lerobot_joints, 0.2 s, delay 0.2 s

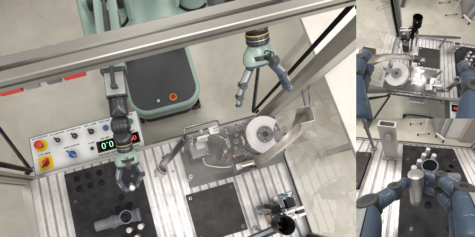R joints 8 82 65 1 -24 77, 734 -259 1020, 85 -11 -52, -2 -98 17, 18, tips 0 -17 145, 12 18 147, -12 18 147. L joints 3 134 113 0 -86 93, 615 196 1422, 75 3 -66, 8 -100 5, 126, tips 0 75 145, 12 -74 147, -12 -74 147. Torso joints 703. Camera 823 -123 2298, -22 8 -97, 27 96 2
{"right_j1.pos": 7.5, "right_j2.pos": 82.3, "right_j3.pos": 65.3, "right_j4.pos": 0.7, "right_j5.pos": -23.6, "right_j6.pos": 77.4, "right_grip.pos": 14, "right_thumb_x.pos": 0.0, "right_thumb_y.pos": -17.3, "right_thumb_z.pos": 144.9, "right_index_x.pos": 11.5, "right_index_y.pos": 17.8, "right_index_z.pos": 146.5, "right_middle_x.pos": -11.5, "right_middle_y.pos": 17.9, "right_middle_z.pos": 146.5, "left_j1.pos": 2.8, "left_j2.pos": 134.1, "left_j3.pos": 112.8, "left_j4.pos": 0.4, "left_j5.pos": -85.6, "left_j6.pos": 93.2, "left_grip.pos": 100, "left_thumb_x.pos": 0.0, "left_thumb_y.pos": 75.2, "left_thumb_z.pos": 145.4, "left_index_x.pos": 11.5, "left_index_y.pos": -74.1, "left_index_z.pos": 146.5, "left_middle_x.pos": -11.5, "left_middle_y.pos": -74.1, "left_middle_z.pos": 146.5, "t1.pos": 703.3}

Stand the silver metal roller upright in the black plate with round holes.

{"right_j1.pos": 11.5, "right_j2.pos": 68.2, "right_j3.pos": 98.3, "right_j4.pos": 0.5, "right_j5.pos": 1.1, "right_j6.pos": 88.1, "right_grip.pos": 2, "right_thumb_x.pos": 0.0, "right_thumb_y.pos": -1.8, "right_thumb_z.pos": 139.2, "right_index_x.pos": 11.5, "right_index_y.pos": 5.4, "right_index_z.pos": 142.5, "right_middle_x.pos": -11.5, "right_middle_y.pos": 5.4, "right_middle_z.pos": 142.5, "left_j1.pos": 2.8, "left_j2.pos": 134.1, "left_j3.pos": 112.7, "left_j4.pos": 0.4, "left_j5.pos": -85.6, "left_j6.pos": 93.2, "left_grip.pos": 100, "left_thumb_x.pos": 0.0, "left_thumb_y.pos": 75.2, "left_thumb_z.pos": 145.4, "left_index_x.pos": 11.5, "left_index_y.pos": -74.1, "left_index_z.pos": 146.5, "left_middle_x.pos": -11.5, "left_middle_y.pos": -74.1, "left_middle_z.pos": 146.5, "t1.pos": 703.4}
